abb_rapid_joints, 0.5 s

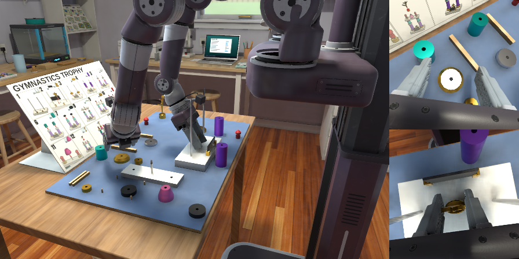R joints -27 66 25 76 20 42 9, 303 -9 55, -50 0 -86, 1 100 0, 35. L joints 5 52 61 51 115 37 19, 533 109 69, 50 -50 -71, -71 -70 0, 72. Torso joints 804. Base. Camera 40 790 471, 30 -86 -40, -94 -33 0
T_ROB_R: MoveAbsJ [-26.8,65.6,25.4,76.3,20.0,41.8,8.9], vmax, fine, tool0;
T_ROB_R: g_MoveTo 34.9;
T_ROB_L: MoveAbsJ [5.0,52.2,61.3,51.3,114.8,36.9,19.4], vmax, fine, tool0;
T_ROB_L: g_MoveTo 71.9;
Set_torso [804.3];
Set_base [0.0,0.0,0.0];

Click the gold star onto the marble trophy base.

T_ROB_R: MoveAbsJ [-26.9,67.3,25.2,74.8,20.1,41.8,8.9], vmax, fine, tool0;
T_ROB_R: g_MoveTo 25.6;
T_ROB_L: MoveAbsJ [5.0,52.4,61.1,51.2,114.7,36.8,19.6], vmax, fine, tool0;
Set_base [0.0,0.1,0.0];
